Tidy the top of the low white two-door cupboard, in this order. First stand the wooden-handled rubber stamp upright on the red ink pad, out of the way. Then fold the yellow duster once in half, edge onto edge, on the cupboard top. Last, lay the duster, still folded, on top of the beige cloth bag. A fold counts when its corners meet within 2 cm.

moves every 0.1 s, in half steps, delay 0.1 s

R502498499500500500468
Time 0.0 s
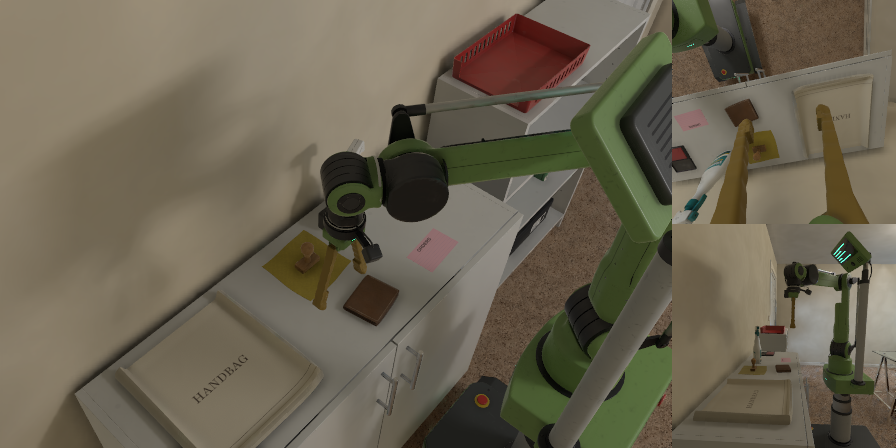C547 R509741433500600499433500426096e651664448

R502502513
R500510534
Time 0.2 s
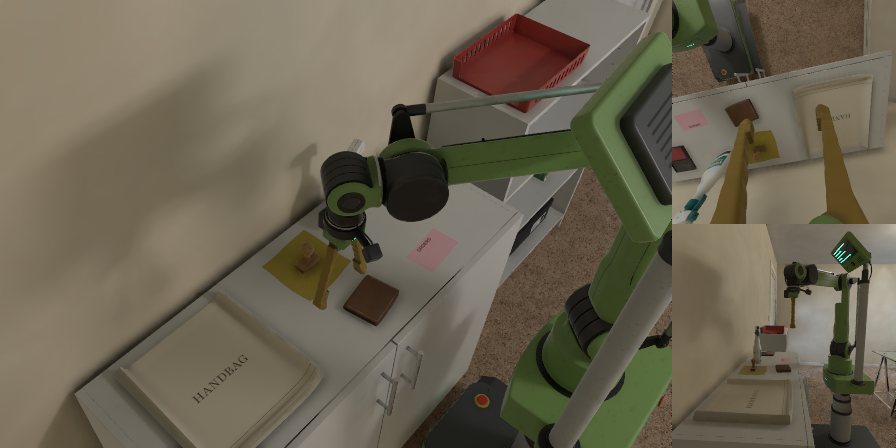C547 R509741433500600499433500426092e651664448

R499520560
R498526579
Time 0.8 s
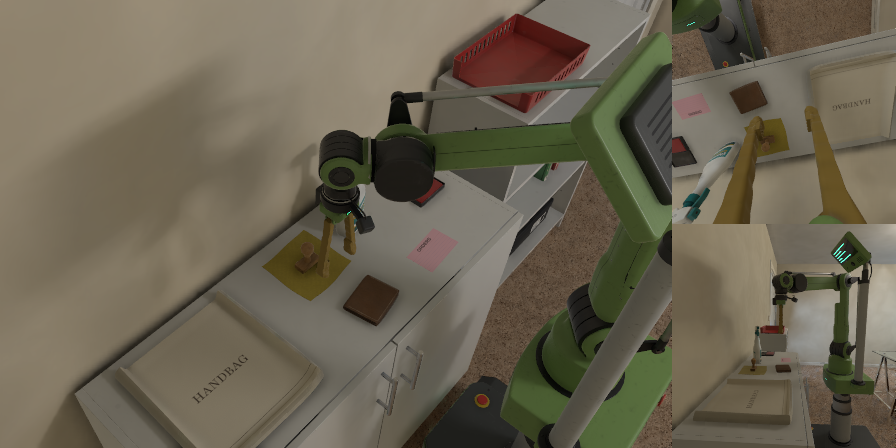C547 R507750457500600498433499426064e650664449

R485548587
R481554584504500501500
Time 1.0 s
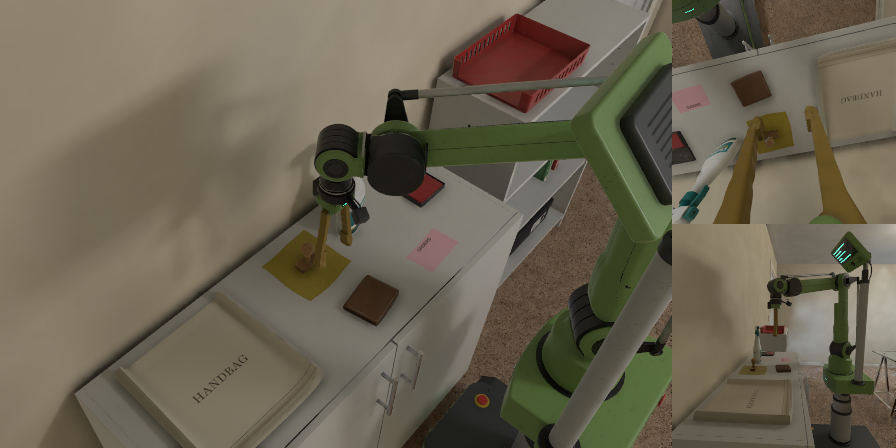C547 R506755466500600498433499426064e647665449

R477558577
R474564574
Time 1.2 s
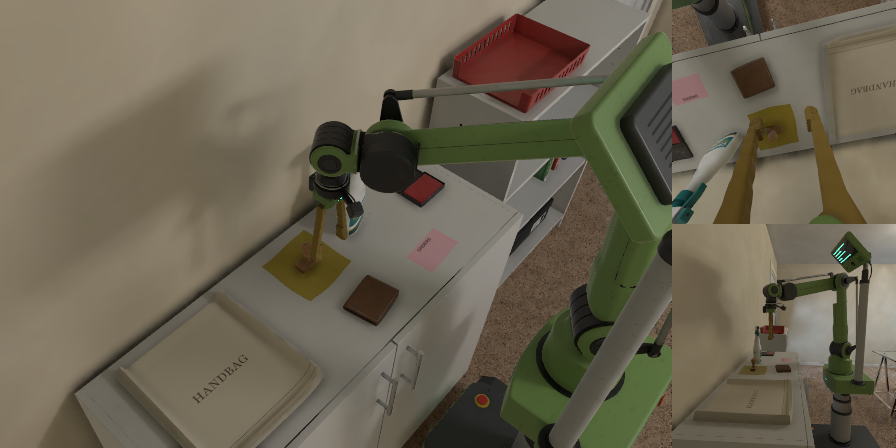C547 R503761475500600499433499426064e643665450

R472562573
R472560575
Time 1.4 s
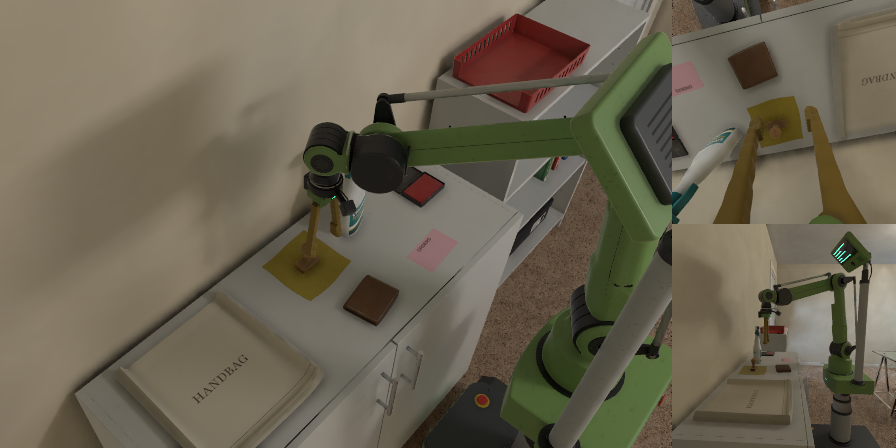C547 R500768483500600499433499425064e638666452

R474554574
R473548569
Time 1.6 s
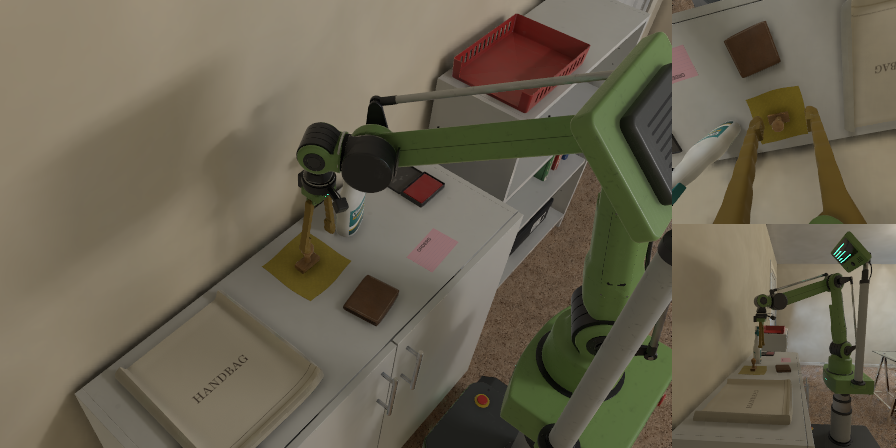C547 R497775491500600499433499426064e632667455

R479536558
R483526545
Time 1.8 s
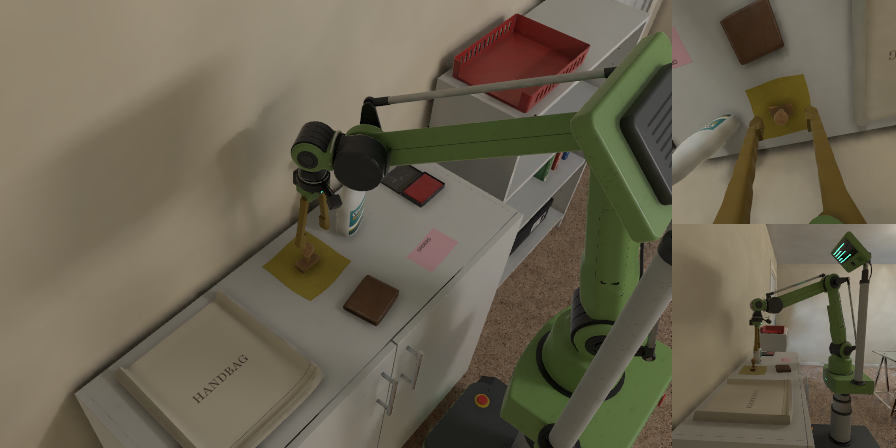C547 R494780498500600499433499426064e626668457

R491512524
hold
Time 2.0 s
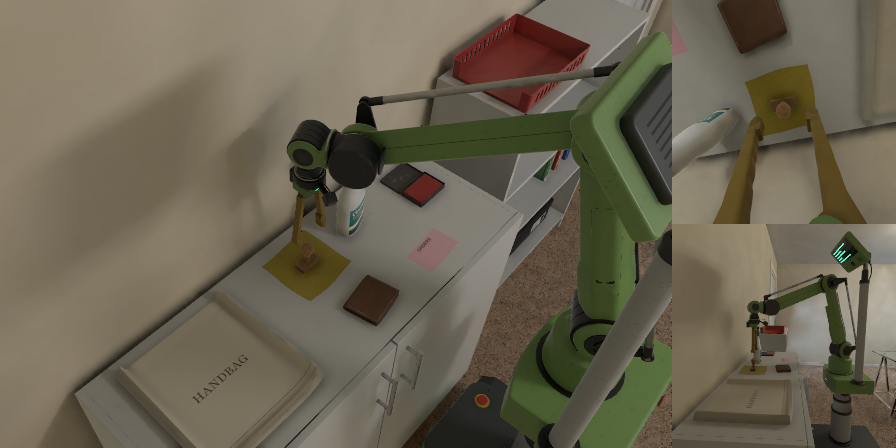C547 R493782502500600499433499426064e622669459

hold
hold
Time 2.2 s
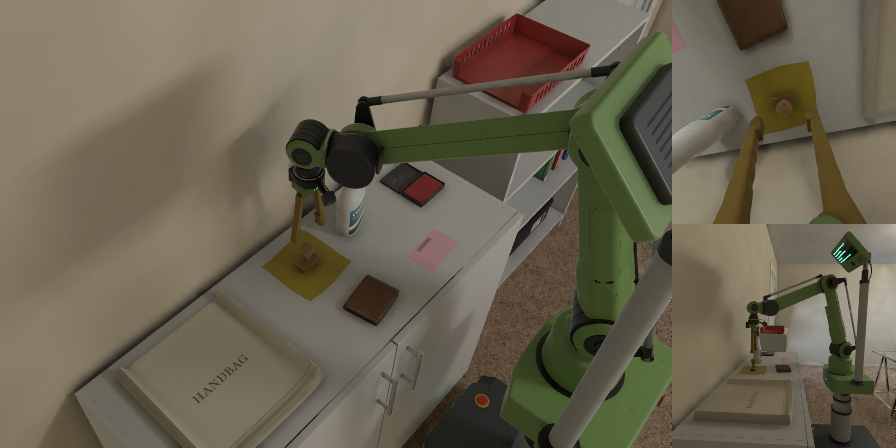C547 R492782503500600500433500426064e621670460

hold
R502498499
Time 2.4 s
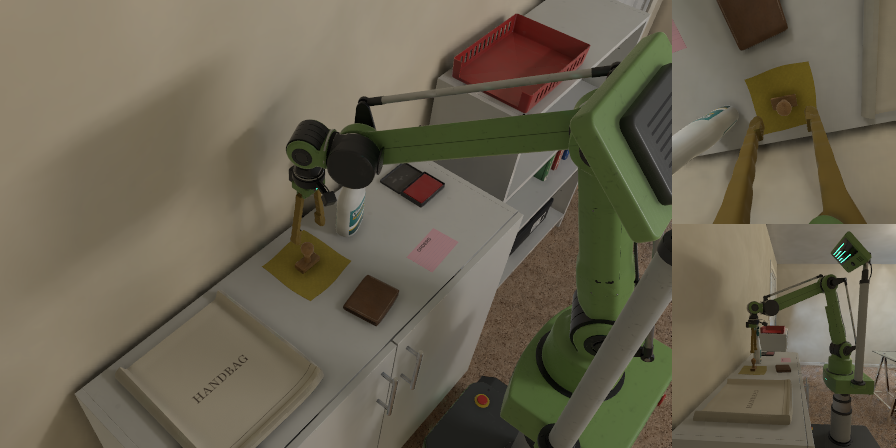C547 R492782503500600500433500426064e621670460

hold
R503496497
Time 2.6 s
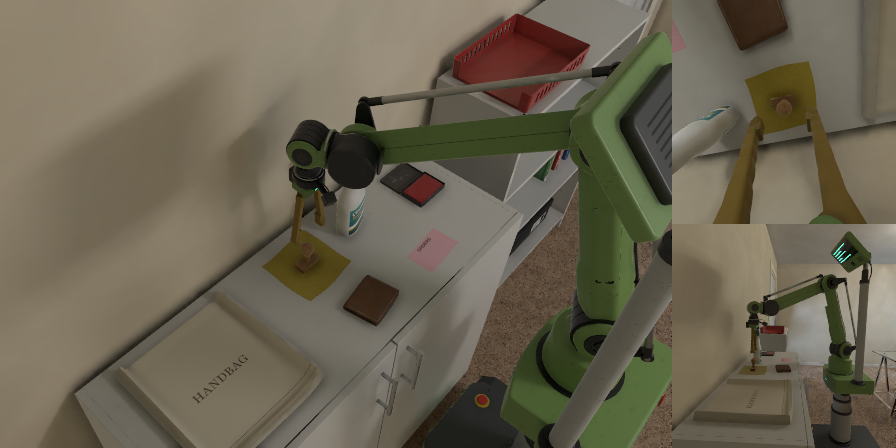C547 R492782503500600500433500426064e621670460

hold
R502496499
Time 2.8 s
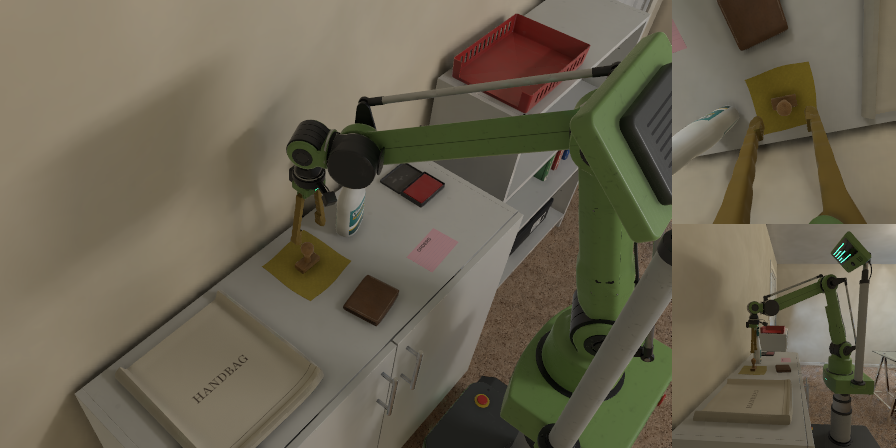C547 R493782503500600500433500426064e622670460

hold
hold
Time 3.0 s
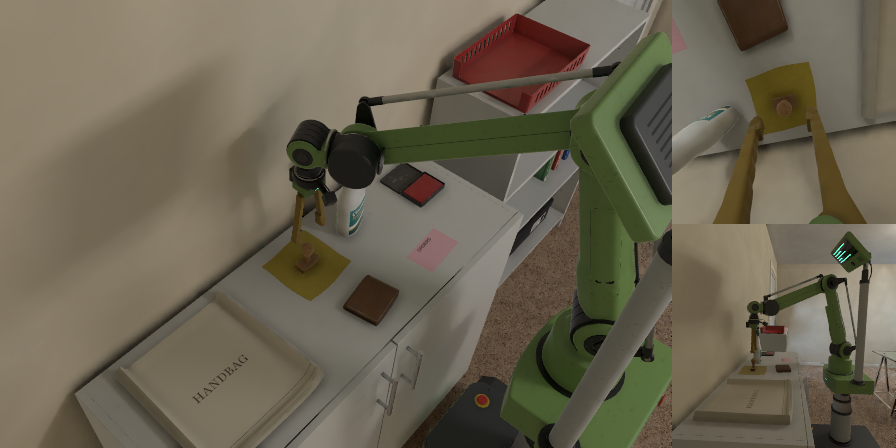C547 R493782503500600500433500426064e622670460

R501524498
R498550499
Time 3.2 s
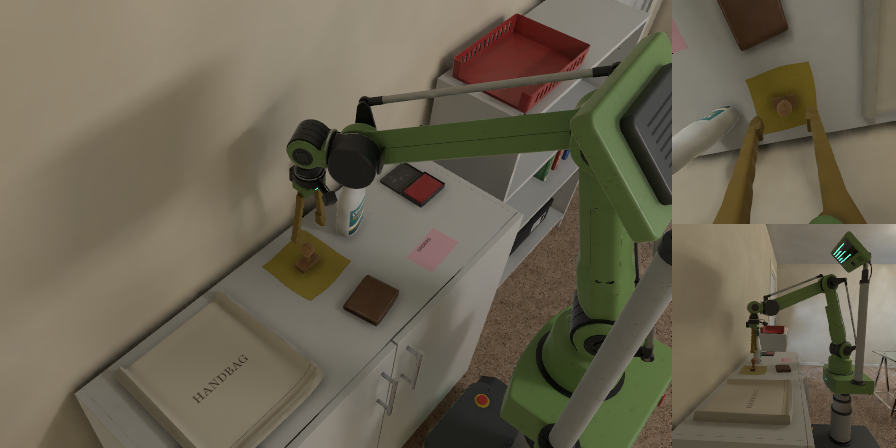C547 R493782503500600500433500426064e622670460

R496564501
R498562499500500500486
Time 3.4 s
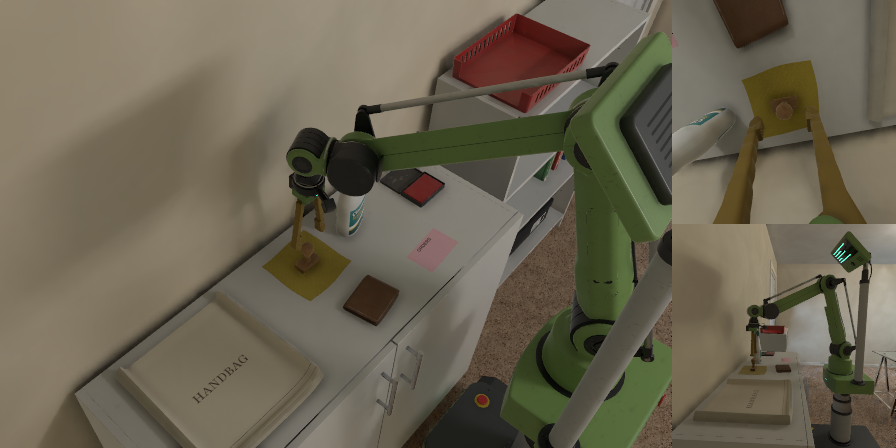C547 R492789503500600500433500426064e620670460

R501554498
R500540500
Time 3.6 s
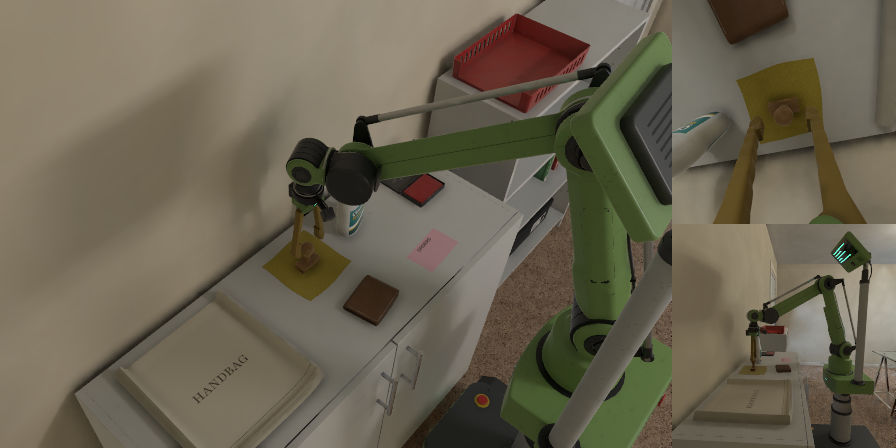C547 R492796503500600500433500426064e616671461

R502520499
hold
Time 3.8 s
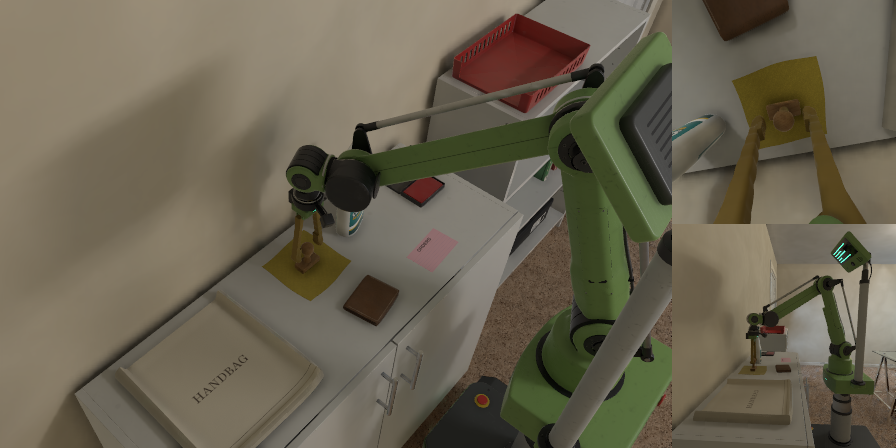C547 R492800503500600500433500426055e614672462

hold
R501498498500500500468
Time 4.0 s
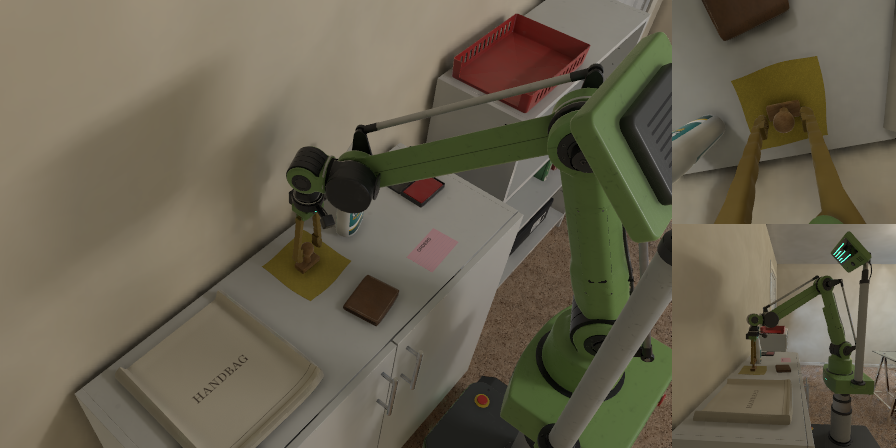C547 R492800503500600500433500426050e614672462

hold
hold
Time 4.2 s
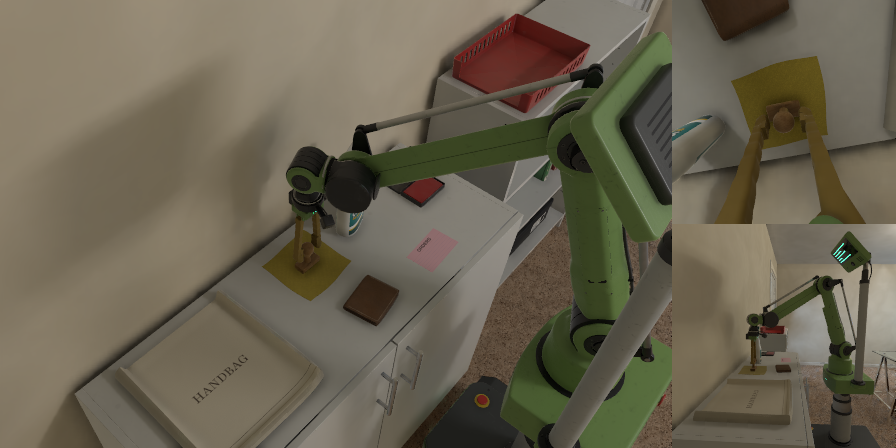C547 R492800503500600500433500426042e614672462

hold
hold
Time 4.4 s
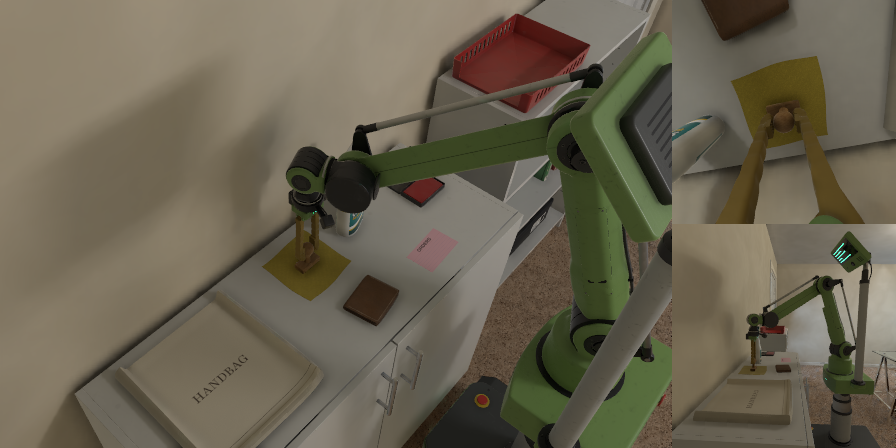C547 R492800503500600500433500426028e614673462

hold
hold
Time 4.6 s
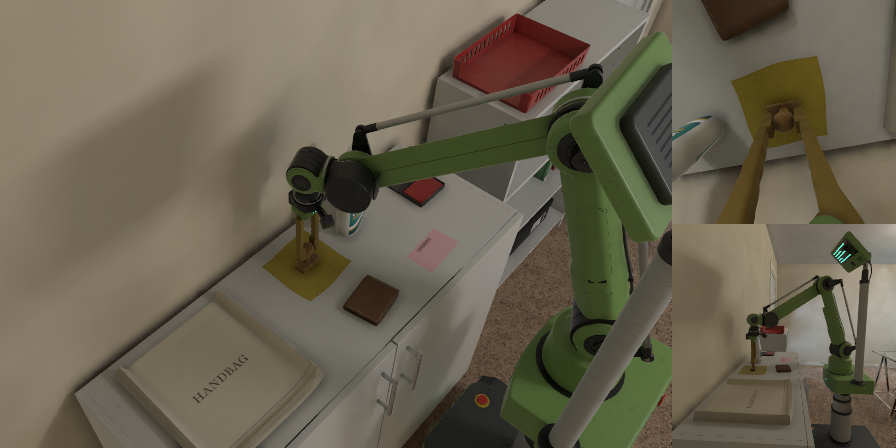C547 R492800503500600500433500426027e614673462

hold
hold
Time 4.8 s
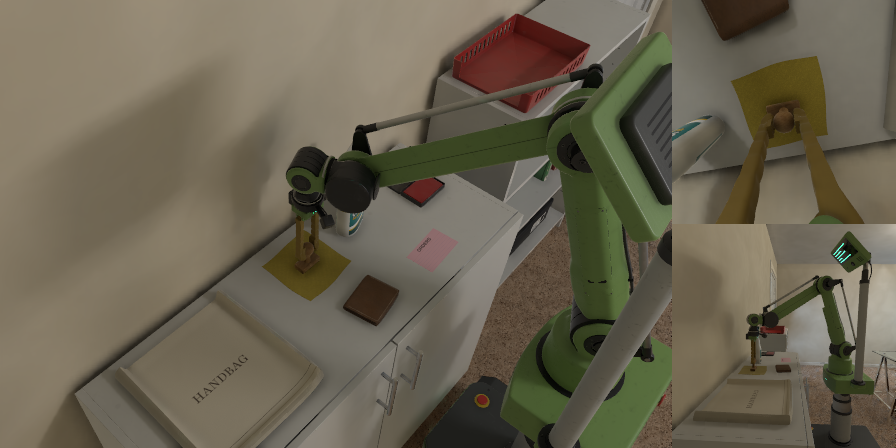C547 R492800503500600500433500426027e614673462

hold
hold
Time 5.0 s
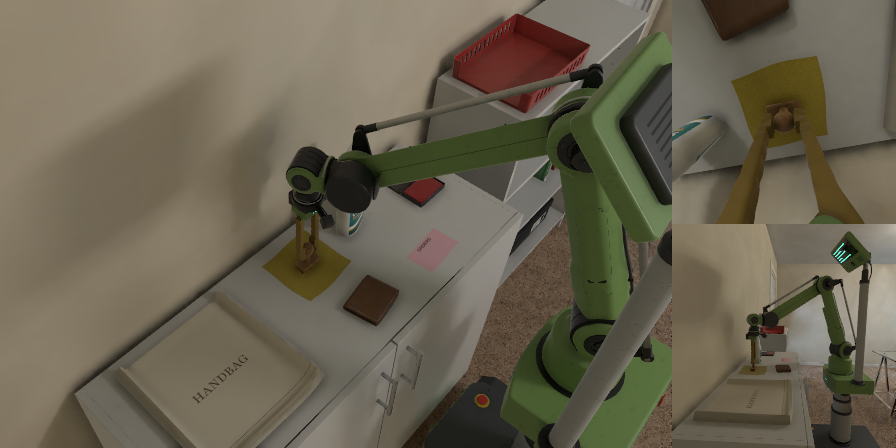C547 R492800503500600500433500426027e614673462

hold
hold
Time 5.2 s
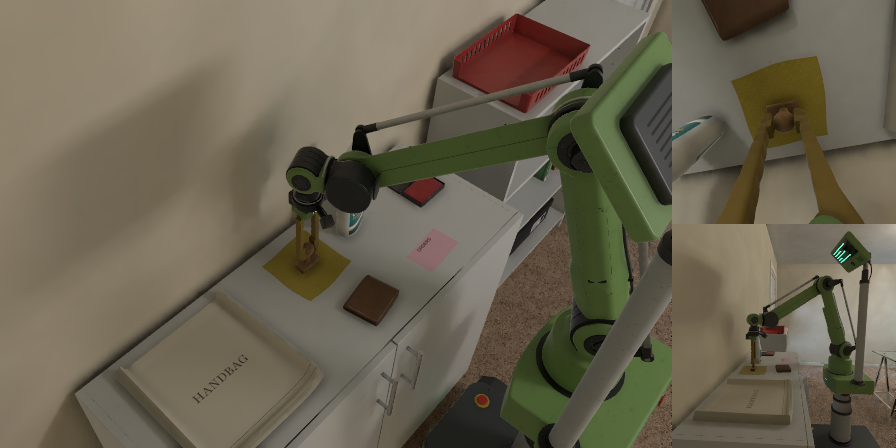C547 R492800503500600500433500426027e614673462

R501496498
hold
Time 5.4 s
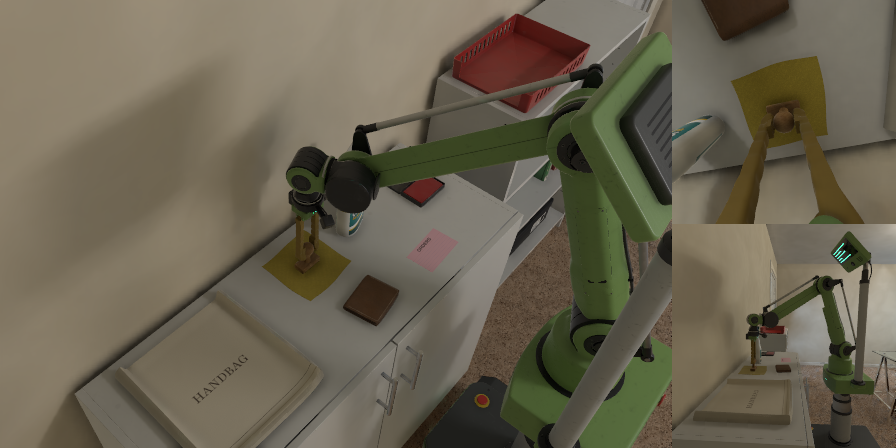C547 R492800503500600500433500426027e614673462

hold
hold
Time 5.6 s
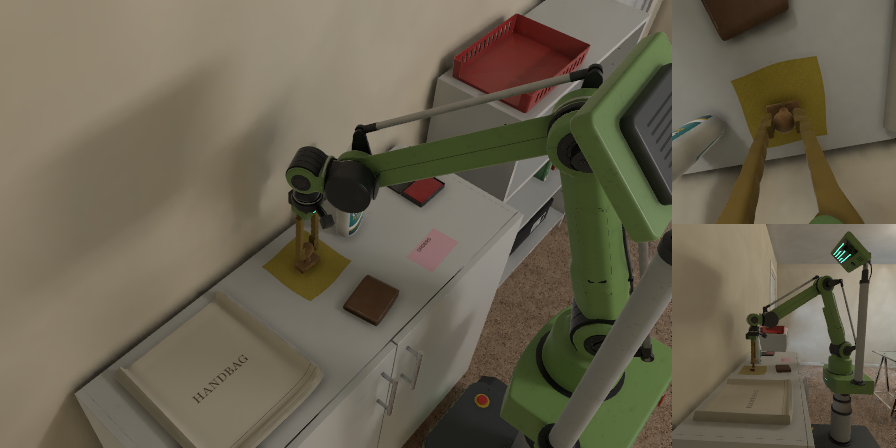C547 R492800503500600500433500426027e614673462

R505472497
R512446495
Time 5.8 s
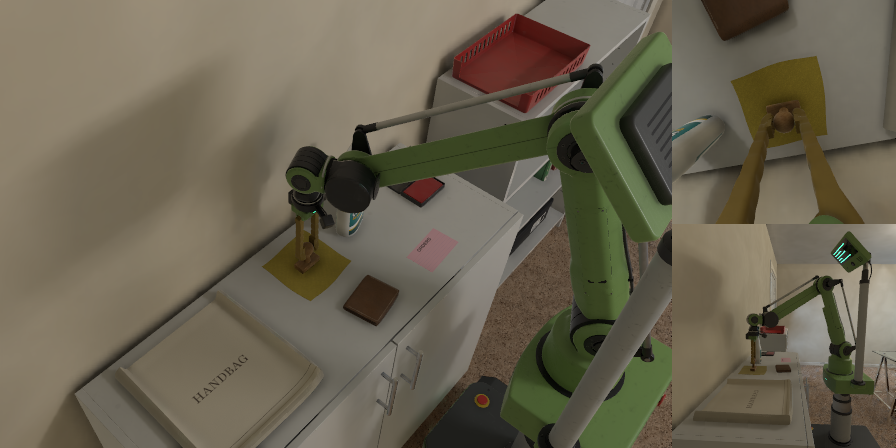C547 R492800503500600500433500426027e614673462

R534428491
R559428490
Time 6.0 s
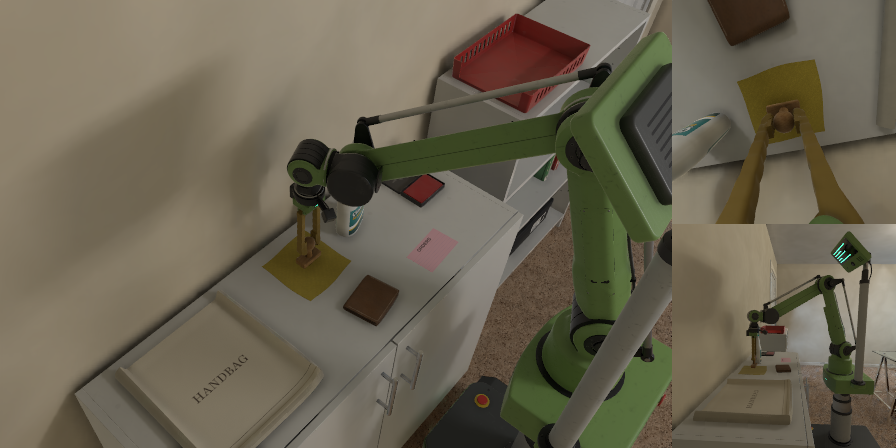C547 R493793503500600500433500426027e617671461

R588446493
R601474497
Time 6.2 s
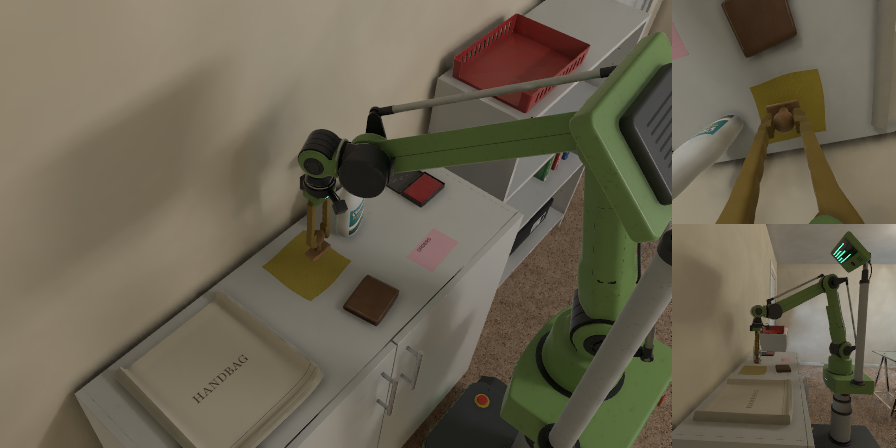C547 R500786502499600500433499426027e624669459

R608490503
R610492510
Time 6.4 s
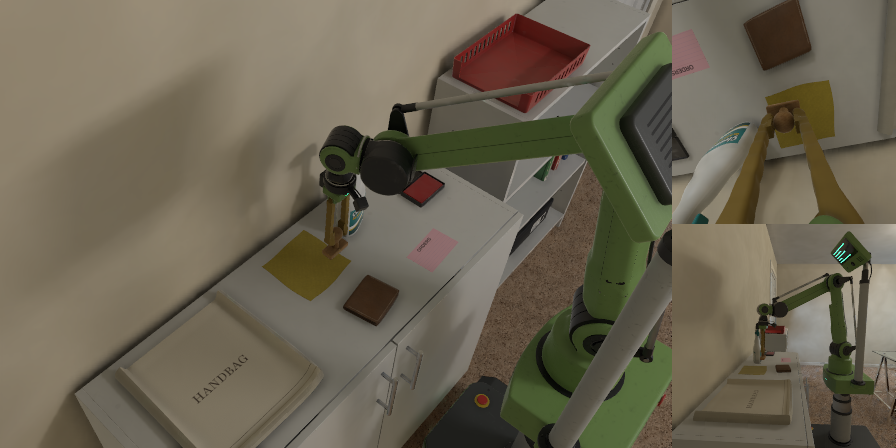C547 R511785502499600500433499426027e635666456

R608494524
R601496538
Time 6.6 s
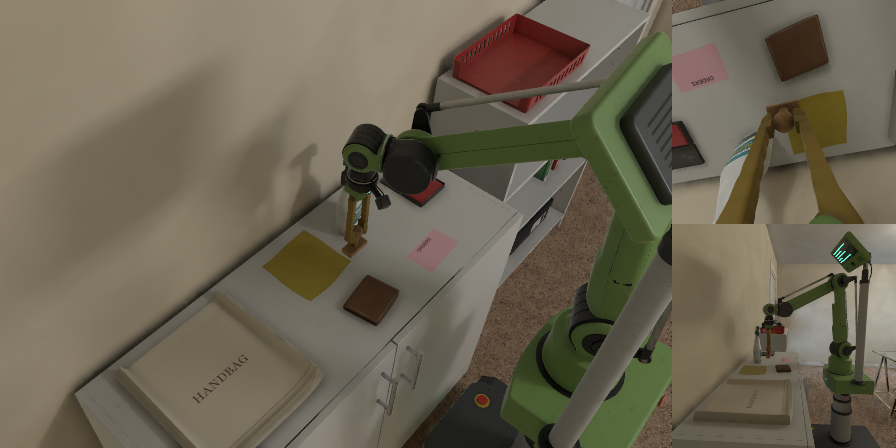C547 R523784504499600500433499426027e644665453

R592496554
R586494567
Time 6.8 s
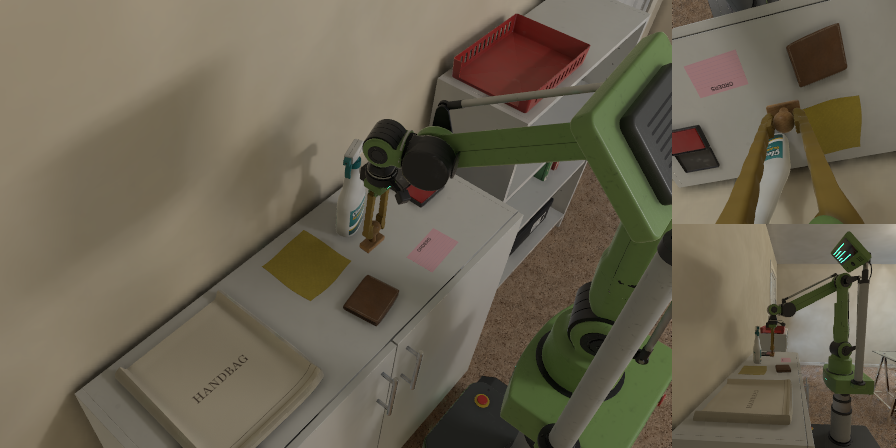C547 R533784508499600499433499426027e651664451

R577494577
R571496584
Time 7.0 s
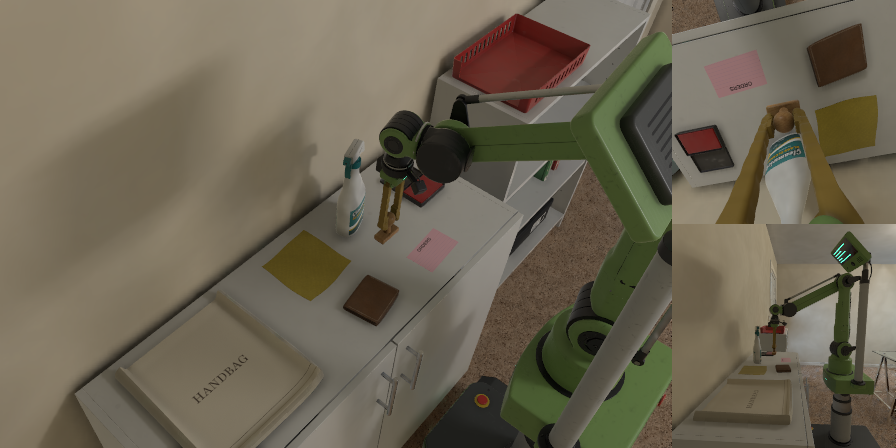C547 R541784516499600499433498426027e656664449

R563496592
R555496596
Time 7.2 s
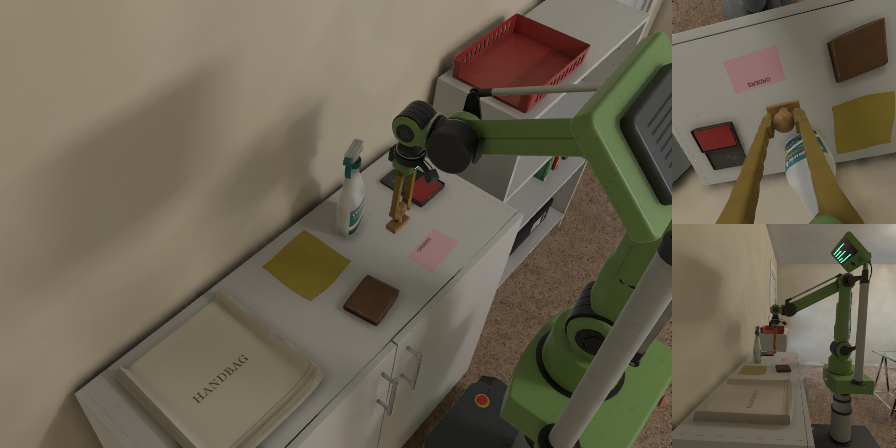C547 R548784525499600499433498426027e657664448

R548496600
R543496602
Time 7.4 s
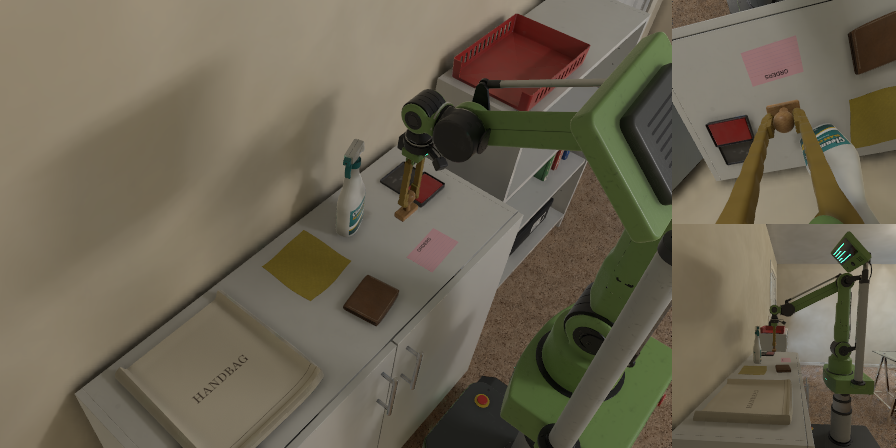C547 R554783535499600499433498426027e656664448

R539496608
R536498604503502497500
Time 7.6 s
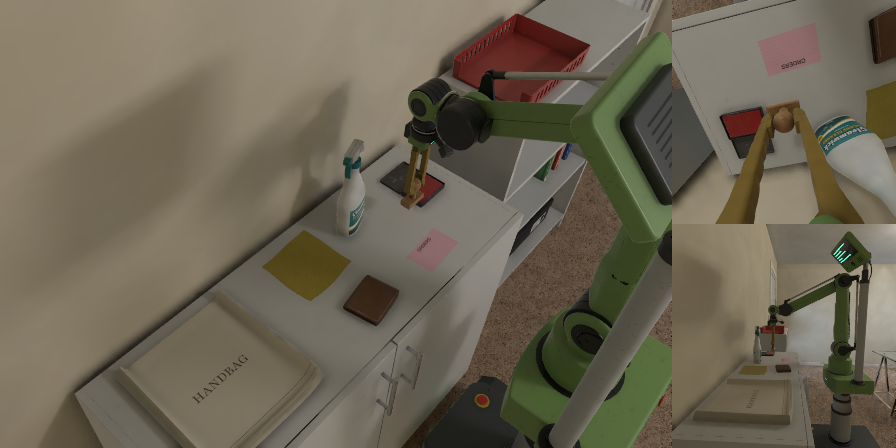C547 R558783545499600499433498426027e654664451

R539504599
R543510588
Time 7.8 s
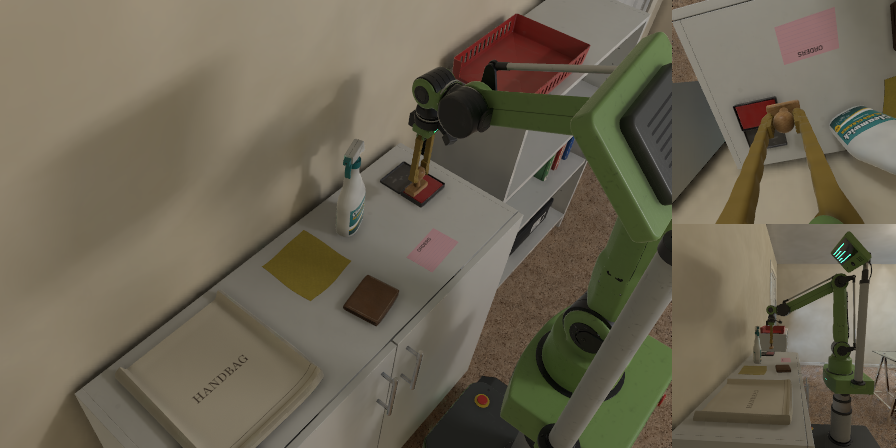C547 R562783556500600499433499426027e650665455

R540514562
R531512536
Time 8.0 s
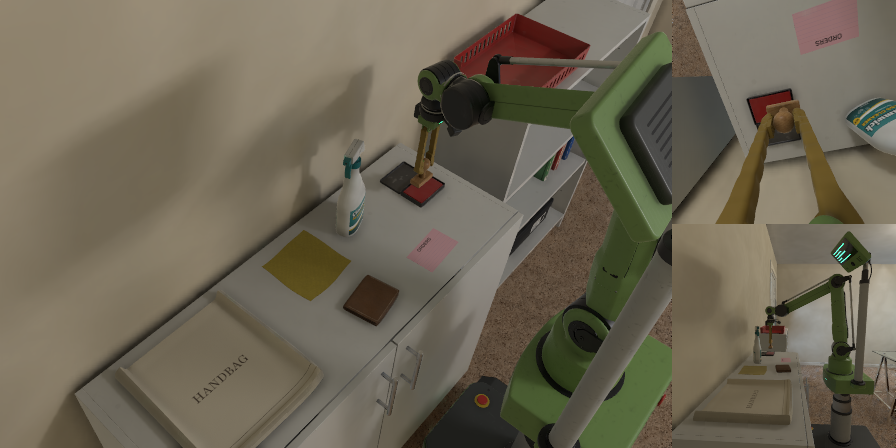C547 R566785564500600499433499426027e648665459

R518506518
hold
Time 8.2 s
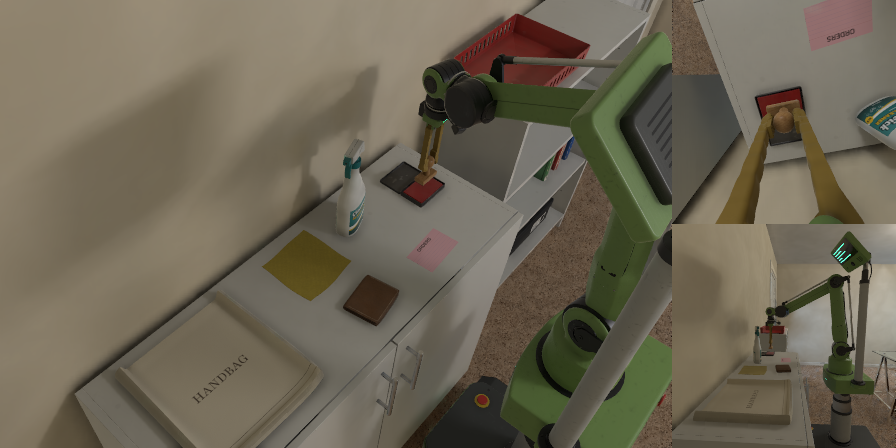C547 R569786568500600500433500426027e647665461

hold
R501498498
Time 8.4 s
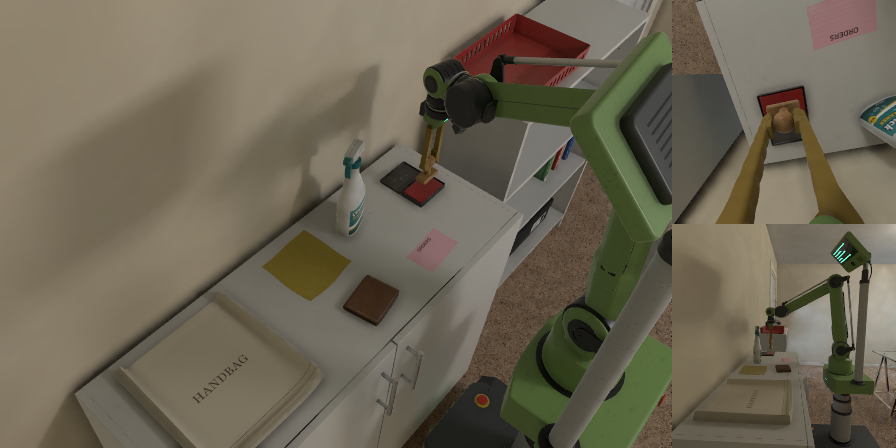C547 R569786568500600500433500426027e647665461

R500502500
R499516502
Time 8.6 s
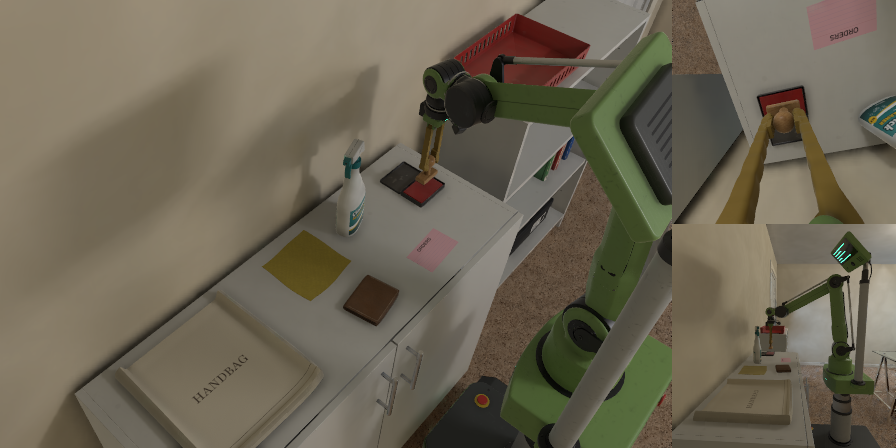C547 R569786568500600500433500426027e647665461

R500532506500502500500
R500538506500504500500
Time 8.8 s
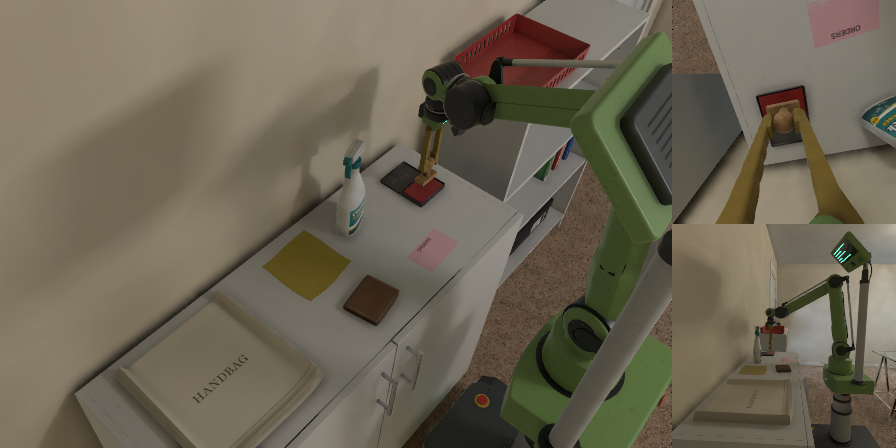C547 R569789568500600500433500426027e646665462

R500534506
R501526502
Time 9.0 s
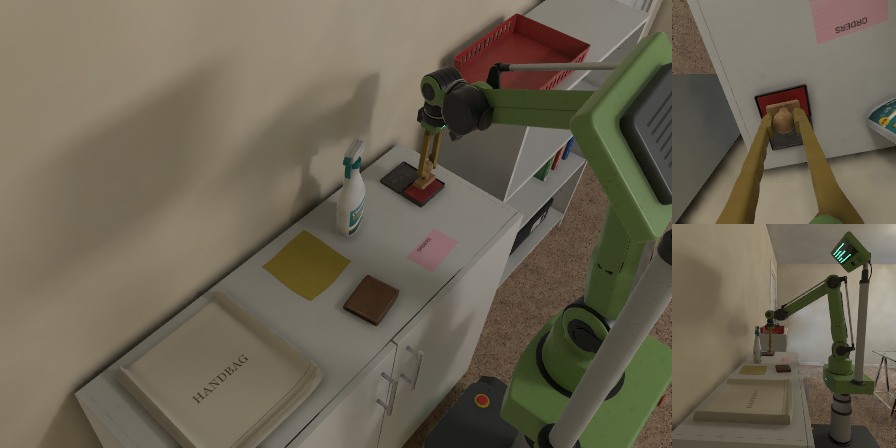C547 R568793569500600500431500427027e644666465

R502520501500500500529
R501510498
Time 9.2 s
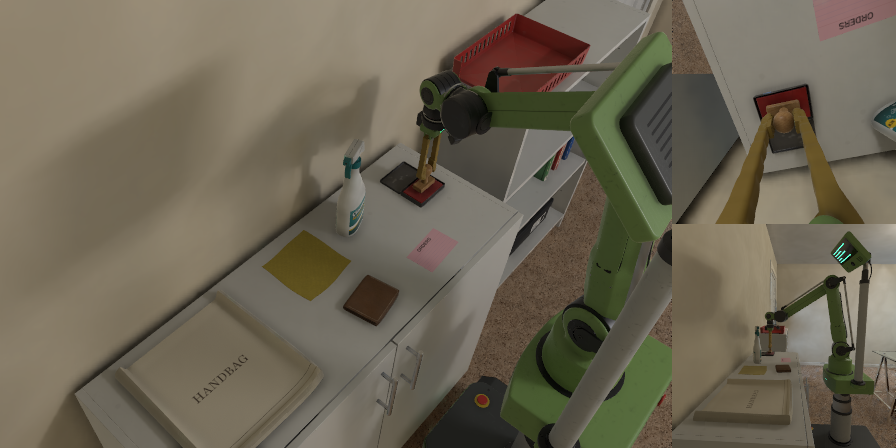C547 R568796570500600500431500427027e643666466

R501502498
hold
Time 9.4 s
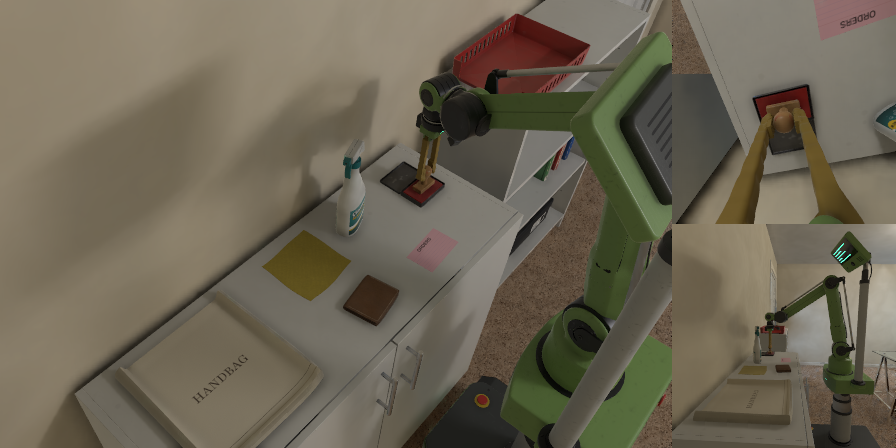C547 R568797570500600500431500427029e643666467

hold
hold
